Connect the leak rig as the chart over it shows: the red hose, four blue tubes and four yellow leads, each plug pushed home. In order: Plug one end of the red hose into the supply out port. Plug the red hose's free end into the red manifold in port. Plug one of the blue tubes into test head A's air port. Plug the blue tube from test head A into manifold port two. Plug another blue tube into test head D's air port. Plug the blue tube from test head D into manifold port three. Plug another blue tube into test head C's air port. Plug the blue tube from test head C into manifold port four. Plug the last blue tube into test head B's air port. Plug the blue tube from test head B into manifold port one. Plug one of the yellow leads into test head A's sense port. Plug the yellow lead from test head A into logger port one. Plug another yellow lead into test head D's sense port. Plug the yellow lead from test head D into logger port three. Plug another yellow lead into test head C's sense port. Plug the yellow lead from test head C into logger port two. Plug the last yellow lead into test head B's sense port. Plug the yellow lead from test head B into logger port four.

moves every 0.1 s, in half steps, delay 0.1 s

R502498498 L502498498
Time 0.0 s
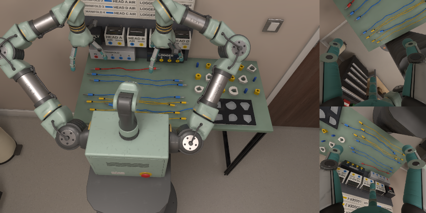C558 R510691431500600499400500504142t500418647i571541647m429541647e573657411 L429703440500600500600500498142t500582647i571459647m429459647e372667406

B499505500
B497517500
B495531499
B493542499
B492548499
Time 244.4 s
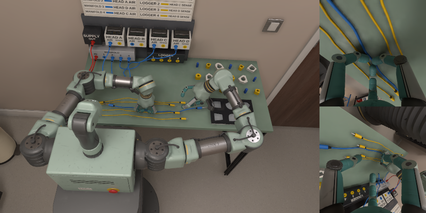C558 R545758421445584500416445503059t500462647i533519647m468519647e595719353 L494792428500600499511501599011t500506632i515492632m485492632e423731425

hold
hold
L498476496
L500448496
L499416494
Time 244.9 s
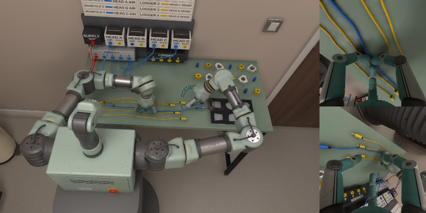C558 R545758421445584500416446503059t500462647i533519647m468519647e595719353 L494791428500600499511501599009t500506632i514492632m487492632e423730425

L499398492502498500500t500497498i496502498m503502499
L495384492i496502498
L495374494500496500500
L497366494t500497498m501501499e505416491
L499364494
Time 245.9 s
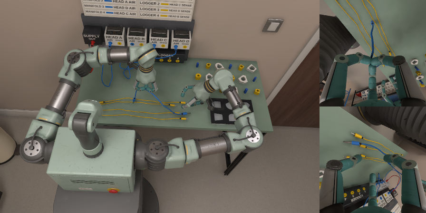C558 R545757421445584500416446503059t500462647i533519647m468519647e595720353 L494738427500600500508500600002t500503631i510494631m491494630e425695421

L495366494
L485378495t500497499i497501499
L474396497500498500500
L453422497m502501499
L437444496500496500500t500497498i497502498e454472499
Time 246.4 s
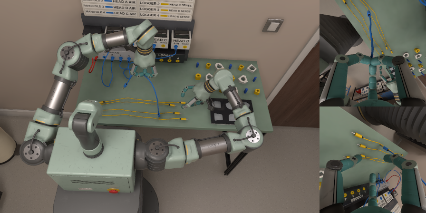C558 R545758421445584500416445503059t500462647i533519647m468519647e595720353 L492712427500600500505500600001t500503632i510494631m490494631e426675412

L419468494m503502499
L409482491t500497498
L402492490500498500500
L404494487t500498498
L417502490500498500500
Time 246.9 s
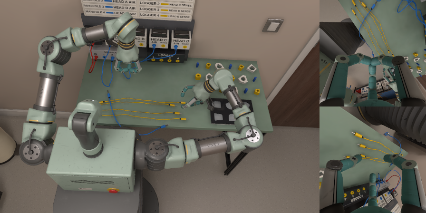C558 R545758421445584500416445503059t500462647i533519647m468519647e595719353 L474707426500600500504500600000t500503632i509494631m491494631e410671414

L433510493
L455524494
R494500499 L473534495
R470512499501500508500 L487540495
R444524500500500516500 L498540496
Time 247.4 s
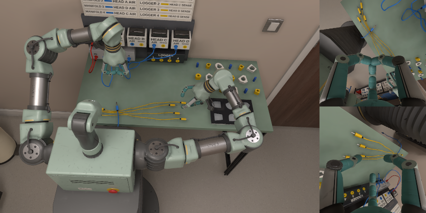C558 R544758421445584500416445503059t500462647i533519647m468519647e595719353 L463711425500600500503500600000t500503632i509494631m491494631e396674417

R424534502500500522500 L508534497
R418536502500500524500 L516526496
R416536504502500524500 L528516497
R414536507502500524500 L538510498500498500500
R414538507500500524500 L544504498
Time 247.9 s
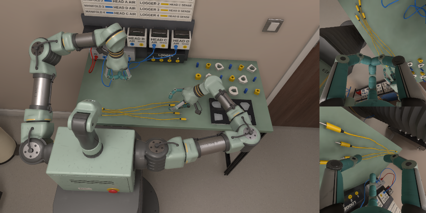C558 R530765422434575500425434503059t500462647i533519647m468519647e595723355 L465718424500600500503500600000t500503632i509494631m491494631e398679420

R420536504500500524500 L544502498
R444524502 L530498497
R472510499501502508500 L514498497
hold
R496498496
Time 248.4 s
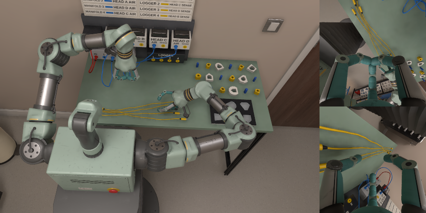C558 R515771423424565501435424503059t500462647i533519647m468519647e593728360 L473718425500600500502500600000t500503632i509494631m491494631e406679419

hold
hold
hold
hold
hold
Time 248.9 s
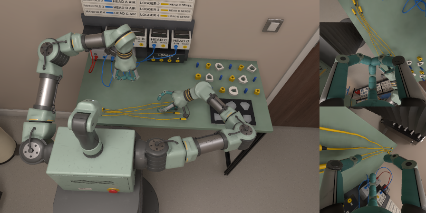C558 R515771423424564501436424503059t500462647i533519647m468519647e593728360 L473718424500600500502500600000t500503632i509494631m491494631e406679419

hold
hold
hold
hold
hold
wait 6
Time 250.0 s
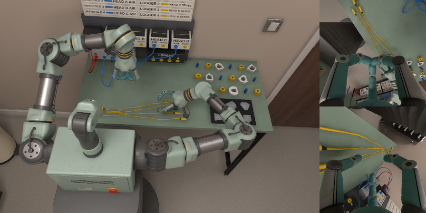C558 R515771423424564501436424503059t500462647i533519647m468519647e593728360 L473718424500600500502500600000t500503632i509494631m491494631e406679419

hold
hold
hold
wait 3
B499500500
B494500500
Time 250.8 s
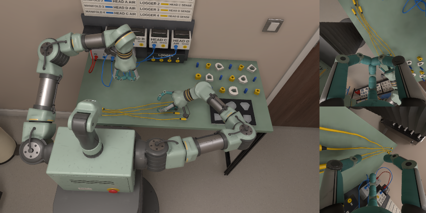C558 R515771423424564501436424503059t500462647i533519647m468519647e593728360 L473718424500600500502500600000t500503632i509494631m491494631e406679419

B484500500
B472500500
B462500500
B453500500
B445500501
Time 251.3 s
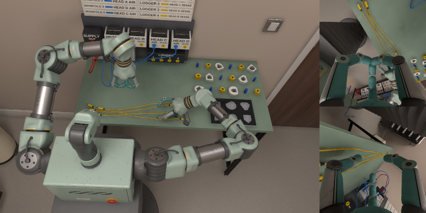C558 R515771410424564501436424503059t500462647i533519647m468519647e593727348 L473718411500600500502500600000t500503632i509494631m491494631e405679408

B439500501
B435500500
B433500500
B432500500
B433500500
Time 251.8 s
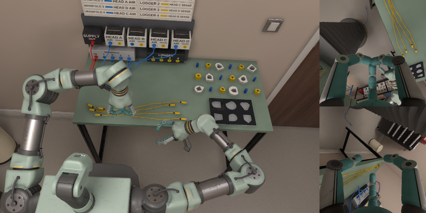C558 R514771376424564501436424503059t500462647i533519647m468519647e592727316 L472718377500600500502500600000t500503632i509494631m491494631e404679376

B436500500
B442500501
B449500501
B457500500
B467500500
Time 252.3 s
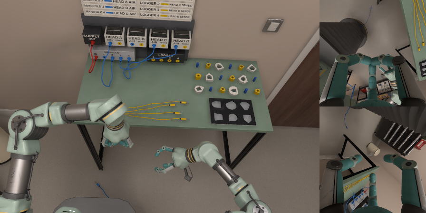C558 R513771344424564501436424503059t500462647i533519647m468519647e591728285 L471718346500600500502500600000t500503632i509494631m491494631e404679343

B477500500
B488500500
hold
hold
hold
